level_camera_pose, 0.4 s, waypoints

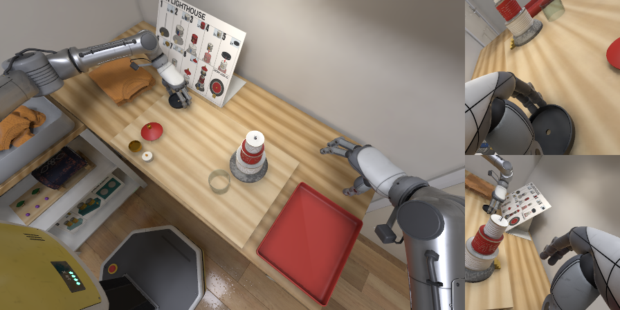R 272 478 192, -9 96 26, -33 -28 90, 95, tips 10 -4 134, 26 107 135, 7 106 135, -11 43 71. L -214 712 611, 0 100 0, -80 0 60, 77, tips 11 -4 134, 26 -98 136, 7 -97 135, -11 -44 70. Base. Camera 1537, 3 90 44, 100 -3 0
R568619298491596526467472590095t500500500i500500500m500500500r500500500 L447678403500600500420500560077t500500500i500500500m500500500r500500500 B500500500

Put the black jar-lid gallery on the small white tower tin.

R568619298491596526467472590094t500501500i500499500 L447675403500600500421500561061t501481500i499510500m500511499r500500495
